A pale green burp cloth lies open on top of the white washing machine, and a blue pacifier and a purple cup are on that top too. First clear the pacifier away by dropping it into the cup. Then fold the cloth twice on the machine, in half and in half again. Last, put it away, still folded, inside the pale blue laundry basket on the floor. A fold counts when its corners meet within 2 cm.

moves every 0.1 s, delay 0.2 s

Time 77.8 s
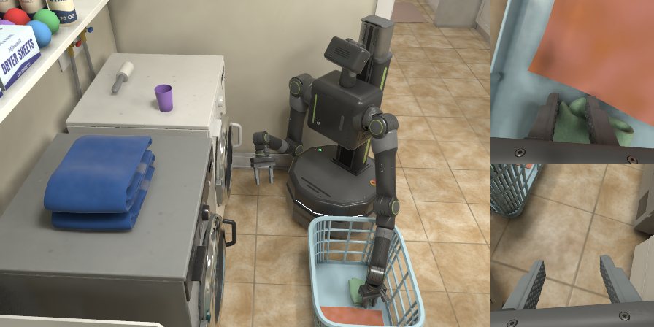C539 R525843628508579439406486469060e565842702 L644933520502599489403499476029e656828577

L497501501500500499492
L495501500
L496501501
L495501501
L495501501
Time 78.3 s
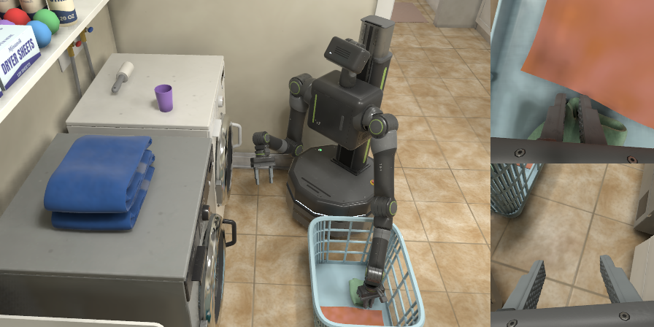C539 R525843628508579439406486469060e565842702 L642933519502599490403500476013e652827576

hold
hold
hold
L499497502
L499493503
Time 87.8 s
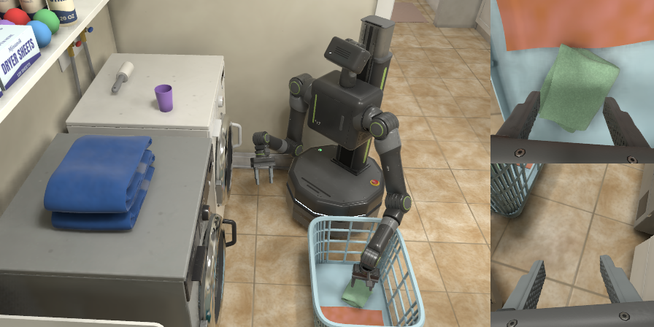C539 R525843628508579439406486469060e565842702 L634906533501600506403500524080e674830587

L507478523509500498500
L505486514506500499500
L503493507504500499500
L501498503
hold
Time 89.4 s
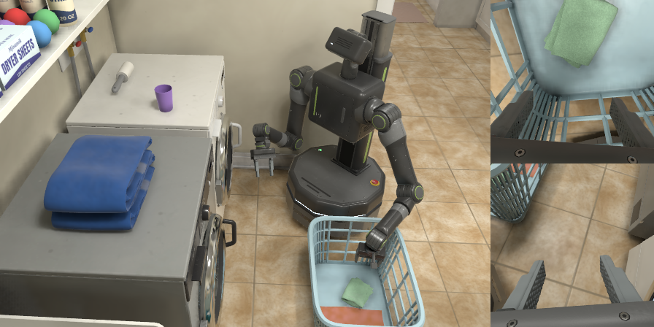C539 R525829628508579439406486469060e564828701 L638882544505598520403500524084e682813587

hold
hold
hold
L500498501
L500498501500502501500
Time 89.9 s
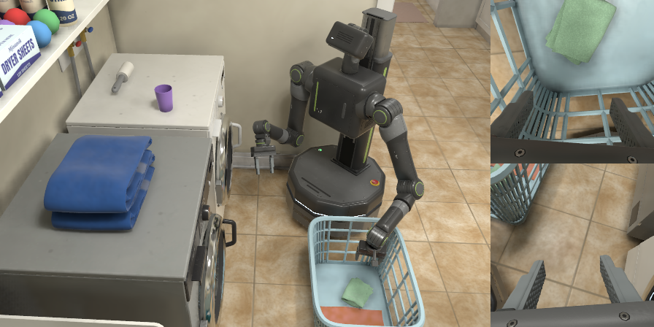C539 R525827628508579439406486469060e565826702 L638880544505598521403500524084e681811587

L500499500500509502500
L500499500500518504500
L500499500501528506500
L500499500502537507500
L500499501502545509500
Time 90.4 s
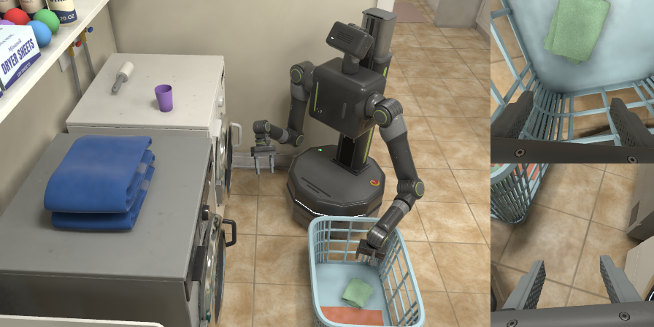C539 R525827628508579439406486469060e565826702 L638880544504598520410495543084e681811587

L500499501502549510500
L500499500503551511500
L500498500503551511500
L500498500502551511500
L500499501502552511500
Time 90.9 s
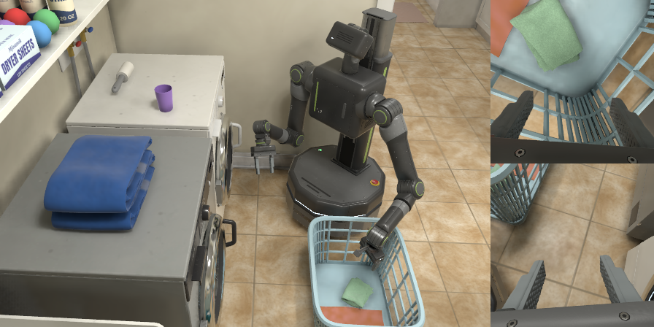C539 R525827628508579439406486469060e565826702 L638880544504598521478480596084e681811587

L500499501502551510500
L500499501502551510500
L500499500503550510500
L500499500503547510500
L500499500502541509500
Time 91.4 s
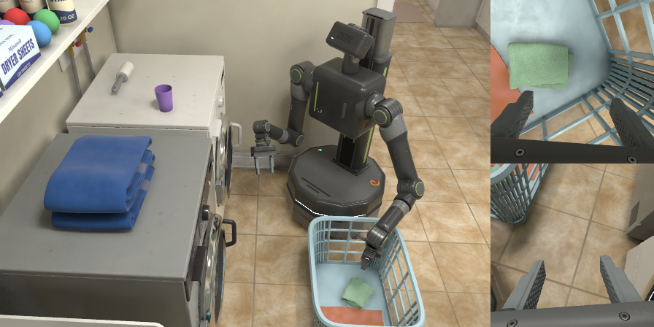C539 R525827628508579439406486469060e565826702 L638880544505598521570482569084e681811587

L500501501501532507495
L499507503500518504500
L499516506499508502486
L498525508498506502500
L496531510497507502490
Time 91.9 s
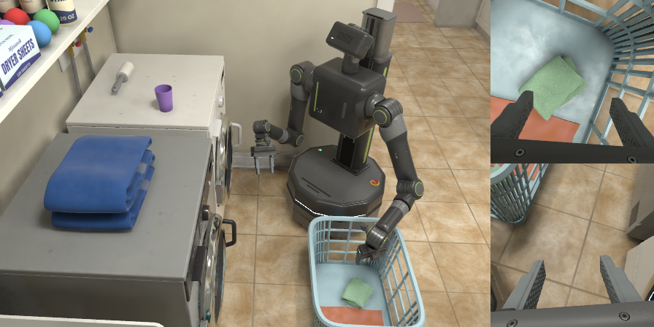C539 R525827628508579439406486469060e565826702 L637882545505598520598491519073e680813589

L496534511497508502500
L496534511497508502490
L496533511497508503500
L496533511497508503491
L496534511497507502500
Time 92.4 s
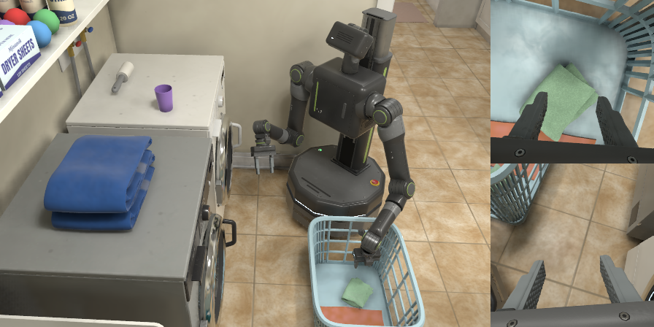C539 R525827628508579439406486469060e565826702 L635901550503599516600496505050e673818596

L496531509497507502495
L497524507498506502500
L498515505498504501500
L499506503
hold
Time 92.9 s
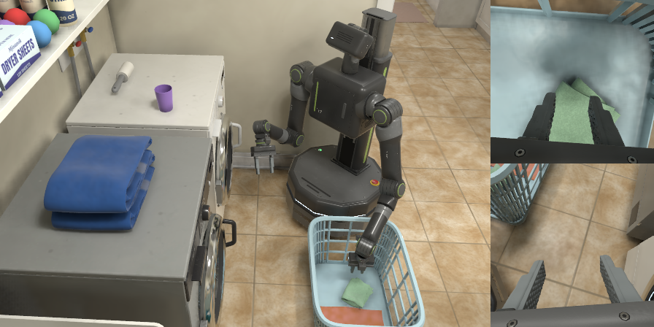C539 R525827628508579439406486469060e565826701 L634917555501599512600500492036e665821599

L500499500
hold
L500501500
L500508502
L499515503500501500503
L500521504500502500500
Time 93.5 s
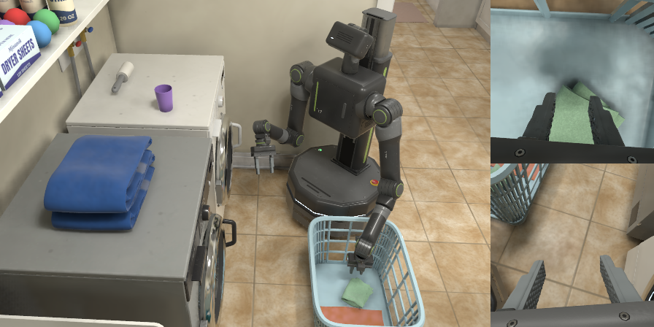C539 R525827628508579439406486469060e565826701 L634919555501599511600500491036e664821599

L500523504
L500520503
L499515501
L500512499
L500508499
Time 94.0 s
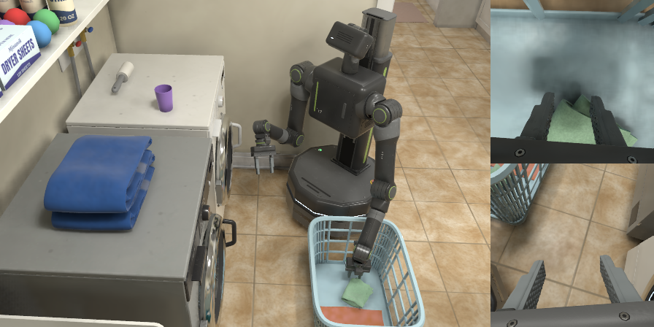C539 R525827628508579439406486469060e565826701 L633930557501599511599500489039e652820594

L501503500
hold
hold
hold
hold
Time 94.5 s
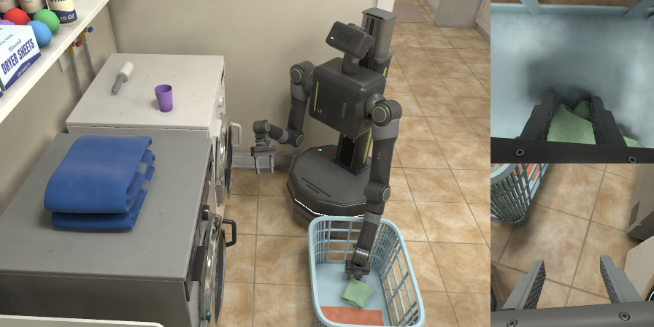C539 R525827628508579439406486469060e565826701 L633933557501599511599500489039e648819590

hold
L500499501
hold
L500500501
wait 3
L500500501
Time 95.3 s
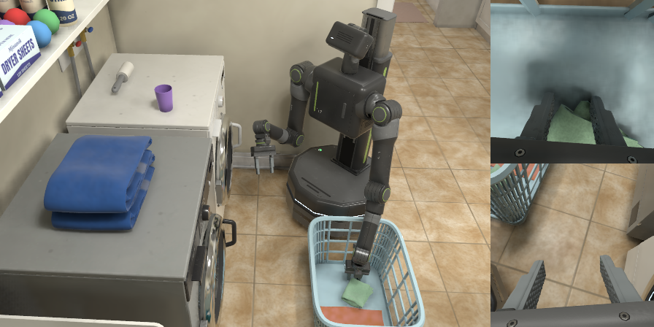C539 R525827628508579439406486469060e565826701 L633934557502599511599500489039e647819590

L500501501
hold
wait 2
L500500501500500501494
L500500501500499501489
L500500501500496500500
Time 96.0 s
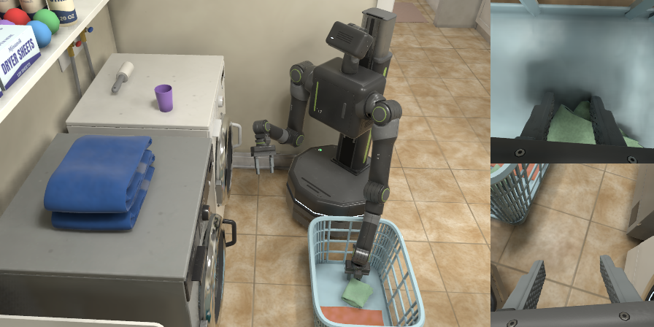C539 R525827628508579439406486469060e565826702 L633934557502599511599500489039e646819590

L499500502500493500485
L498500503500491500500
L498500503500490501492
L498500503500489501500
L498500503500488501500
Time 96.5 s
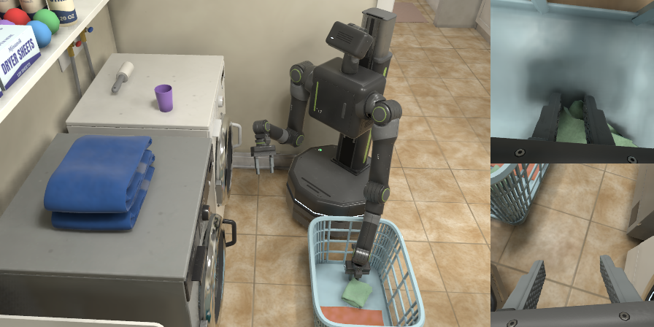C539 R525827628508579439406486469060e565826701 L633934557501599511600499500020e647819590

L497500503500488500500
L497500503500488500500
L498500503501492501500
hold
L500500501500499500500
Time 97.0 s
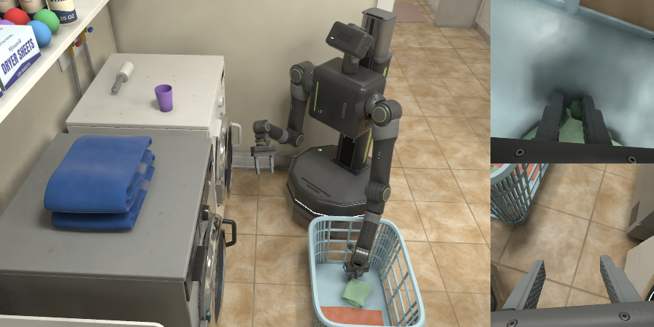C539 R525827628508579439406486469060e565826702 L632934558498599510598500521020e648820592

hold
hold
L500494502
L501487502
L502482501
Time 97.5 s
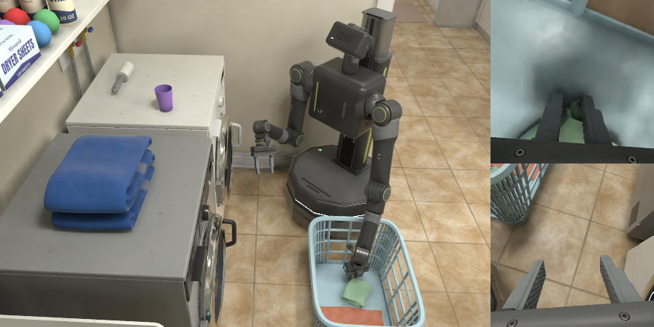C539 R525827628508579439406486469060e565826702 L632934558498599510597500523020e650820593

L502479500500500500504
L510480497
L518484493500500501508
L524489490
L526493488500500500510
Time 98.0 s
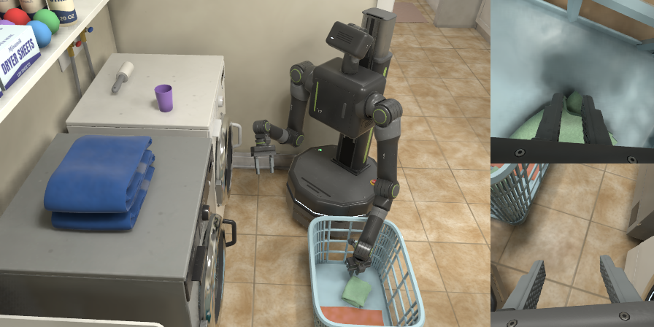C539 R525827628508579439406486469060e565826701 L635924558498599511597499523020e665821600

L523496489
L517497492
L509498496
L502499499
hold
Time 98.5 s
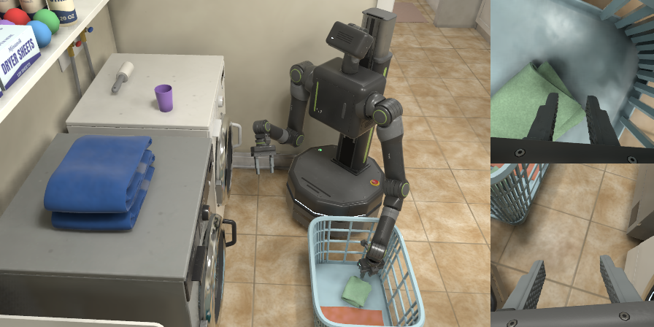C539 R525827628508579439406486469060e565826701 L646921553498599511597500523030e671819597

hold
L492500501500500500495
L482502501500500500486
L472504501
L467506502500500500487
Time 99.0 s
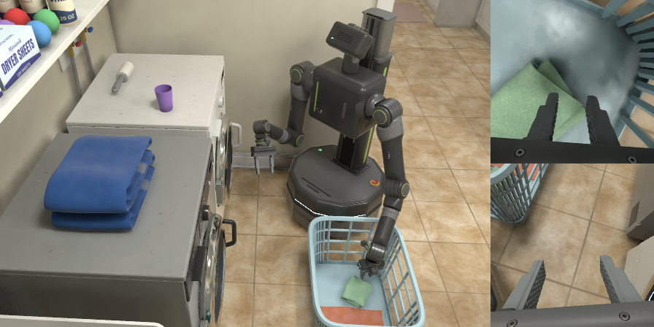C539 R525827628508579439406486469060e565826701 L643922553498599511597500523026e668819596

L475511501
L486516499
L495516498
L501513496
L505506495
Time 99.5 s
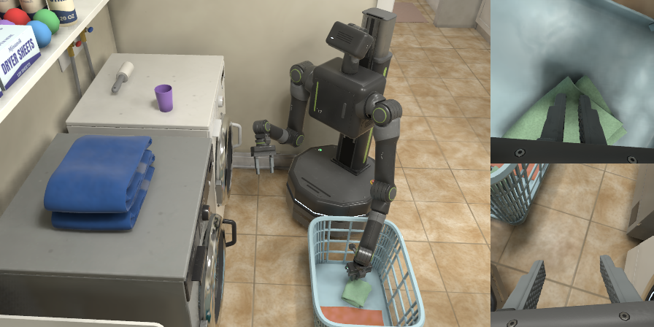C539 R525827628508579439406486469060e565826701 L632929553497599511597500523013e651819590

L507500493
L507493494
L506487495499500500503
L508482499
L510478499500500500519
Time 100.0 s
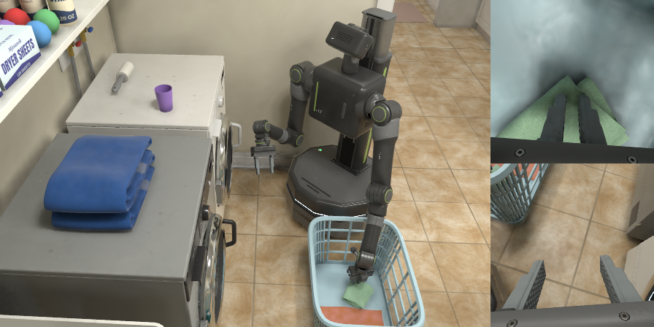C539 R525827628508579439406486469060e565826701 L635929549498599511597500523013e652818588

L521480500
L530485500500500500527
L529490500
L521493500
L511496500
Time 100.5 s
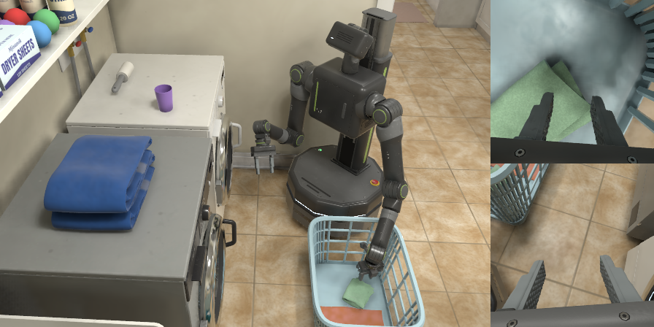C539 R525827628508579439406486469060e565826702 L646920549498599510597500523040e670818594

L504498501
hold
hold
L498491499500500500504
L496481497500500500516
L493468494
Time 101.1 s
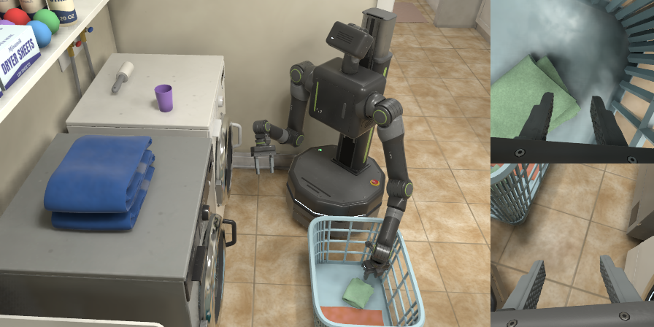C539 R525827628508579439406486469060e565826702 L649919549498599511597500523040e674817595

L491457493500500500525
L490450492
L490449491500500500523
L491449491
L492448491501500500503
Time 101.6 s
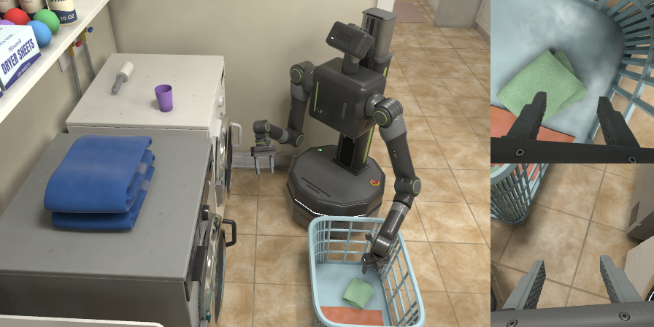C539 R525827628508579439406486469060e565826702 L645898545498599510597500523070e685813595

L492447490
L492448489
L493448490
L493448490500500501505
L494449490
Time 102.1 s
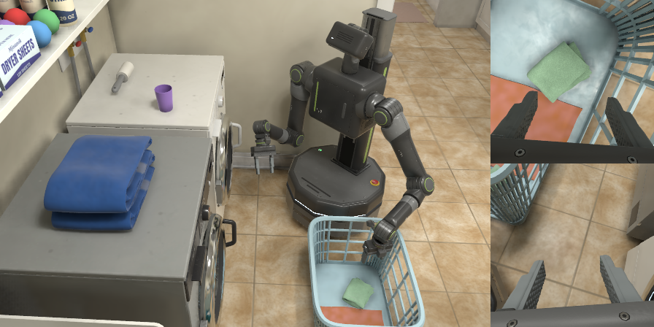C539 R525827628508579439406486469060e565826702 L640869540498599510597500523074e693803585

L494452490
L495463493
L497476496
L499489498
L500496499
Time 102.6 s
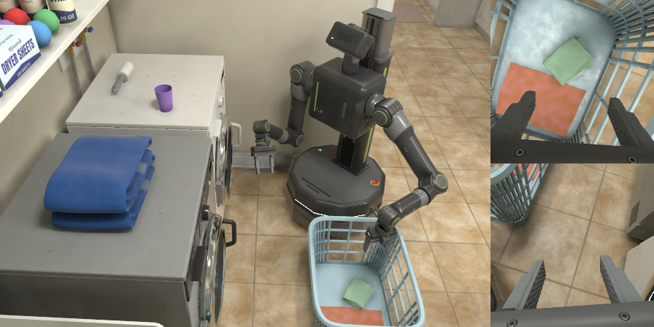C539 R525827628508579439406486469060e565826702 L637846535497599510597500523079e697791574

hold
L500499501
hold
hold
hold
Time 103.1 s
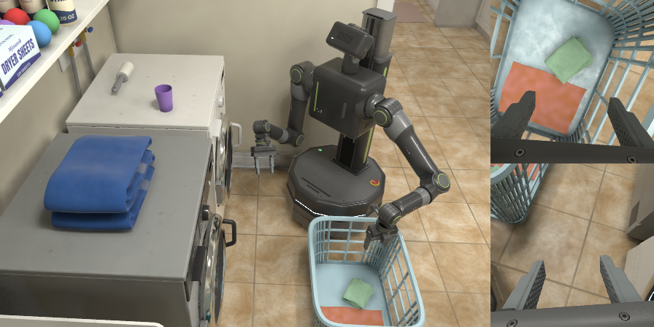C539 R525827628508579439406486469060e565826702 L637844535497599510597500523079e697791573

hold
hold
hold
hold
hold
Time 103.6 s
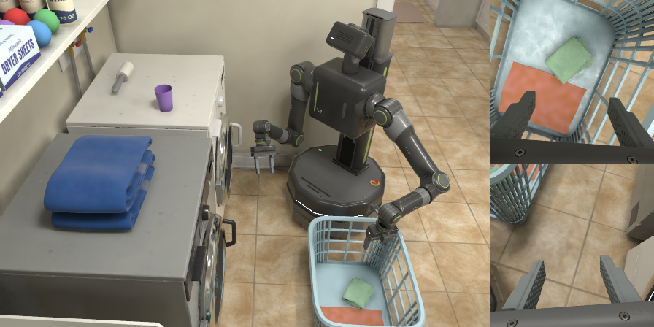C539 R525827628508579439406486469060e565826702 L637844535497599510597500523079e697791573

done
